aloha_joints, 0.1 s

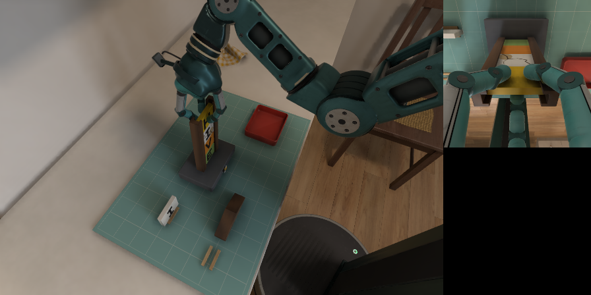R joints -10 25 95 37 -100 126, 509 139 229, 0 0 -100, -23 -97 0, 20, tips 0 -17 152, 16 9 153, -17 10 154. Torso joints 798. Camera 216 394 664, 37 -41 -83, -74 -67 1
[-0.168, 0.433, 1.666, 0.644, -1.742, 2.202, 0.14, 0.000, -0.017, 0.152, 0.016, 0.009, 0.153, -0.017, 0.010, 0.154, 0.798]

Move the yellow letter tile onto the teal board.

[-0.168, 0.434, 1.665, 0.644, -1.740, 2.201, 0.10, 0.000, -0.012, 0.152, 0.011, 0.006, 0.153, -0.017, 0.010, 0.152, 0.798]
